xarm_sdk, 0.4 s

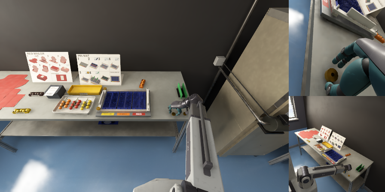R 634 -49 26, 0 0 -100, 48 88 0, 42, tips 15 19 122, 23 76 123, 7 76 123, -9 31 78, -19 32 71. Base. Head 1 46. Camera 35 173 832, 70 2 -72, 3 -100 0
arm.set_servo_cartesian([633.8, -48.7, 26.1, 179.9, -0.1, 151.4])
arm.set_gripper_position(383)
arm.move_thumb(14.9, 19.0, 121.8)
arm.move_index(23.4, 76.0, 123.1)
arm.move_middle(6.5, 75.7, 122.7)
arm.move_ring(-8.6, 31.4, 78.1)
arm.move_little(-18.6, 31.9, 70.6)
base.move(0.0, 0.0, 0.0)
head.move(1.4, 45.8)

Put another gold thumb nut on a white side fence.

arm.set_servo_cartesian([634.0, -49.3, 13.8, 179.9, 0.0, 151.4])
arm.set_gripper_position(379)
arm.move_thumb(15.0, 18.6, 121.8)
arm.move_ring(-8.7, 31.4, 76.9)
arm.move_little(-18.1, 31.7, 70.2)
base.move(-0.1, -0.1, 0.0)
head.move(1.5, 45.8)
